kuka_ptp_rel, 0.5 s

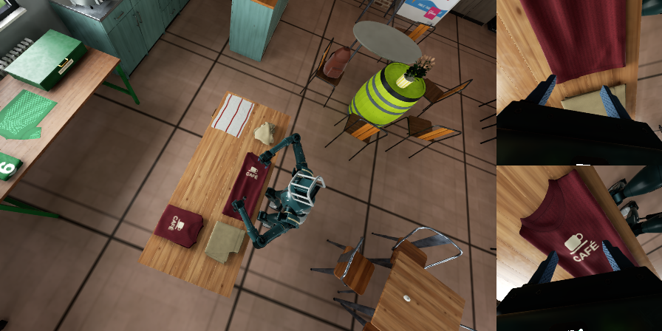R joints 118 51 -106 114 -72 88 -3, 404 -208 959, 0 0 -100, -89 45 0, 84. L joints 123 51 -117 99 109 -87 -74, 462 272 963, 0 0 -100, -89 45 0, 84. Torso joints 303. Base. Camera 520 578 2724, 0 -37 -93, -92 -37 15

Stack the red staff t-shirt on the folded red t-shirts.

R: PTP_REL {A1 0.16, A2 -10.95, A3 0.20, A4 4.22, A5 2.06, A6 -5.74, A7 29.40}
L: PTP_REL {A1 -6.15, A2 -16.87, A3 3.23, A4 -9.78, A5 2.78, A6 3.64, A7 -9.64}
